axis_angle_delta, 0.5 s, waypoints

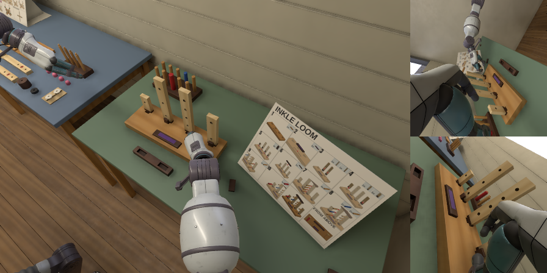R 837 -57 866, 43 17 -89, 27 91 31, 24, tips 24 27 133, 25 89 136, 9 54 93. L 612 429 1080, 58 0 -81, -14 98 -10, 37, tips 21 -19 153, 21 -97 155, 9 -54 93. Base. Camera 545 -456 1637, 36 46 -81, 76 -65 -3

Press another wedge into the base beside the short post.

right position: -3.4 -7.1 1.1; rotation: 0.42 0.41 -0.81 34.9; gripper: 2.4; thumb: 0.0 0.0 0.0; index: 0.0 0.0 0.0; middle: 0.0 0.0 0.0
left position: 0.0 0.0 0.0; thumb: 0.0 0.0 0.0; index: 0.0 0.0 0.0; middle: 0.0 0.0 0.0
